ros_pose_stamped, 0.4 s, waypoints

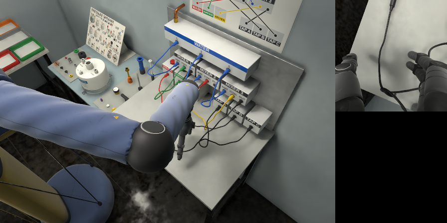R 666 -512 899, -3 -2 -100, 82 56 -4, 131, tips 0 -100 173, 15 53 178, -15 53 178. Base. Camera 254 -969 1961, 35 49 -80, 76 -64 -6
pose: {position: {x: 0.6662, y: -0.5120, z: 0.8995}, orientation: {x: -0.466, y: -0.884, z: 0.018, w: 0.008}}
gripper: {position: 0.1306}
thumb: {thumb_x: 0.0000, thumb_y: -0.1002, thumb_z: 0.1729}
index: {index_x: 0.0152, index_y: 0.0529, index_z: 0.1782}
middle: {middle_x: -0.0152, middle_y: 0.0529, middle_z: 0.1782}
base: {forward: 0.0000, left: 0.0000, turn_left: 0.000}

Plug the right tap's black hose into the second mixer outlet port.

pose: {position: {x: 0.6595, y: -0.5030, z: 0.9033}, orientation: {x: -0.380, y: -0.925, z: 0.019, w: 0.007}}
gripper: {position: 0.0922}
thumb: {thumb_x: 0.0000, thumb_y: -0.0748, thumb_z: 0.1764}
index: {index_x: 0.0152, index_y: 0.0362, index_z: 0.1617}
middle: {middle_x: -0.0152, middle_y: 0.0362, middle_z: 0.1618}
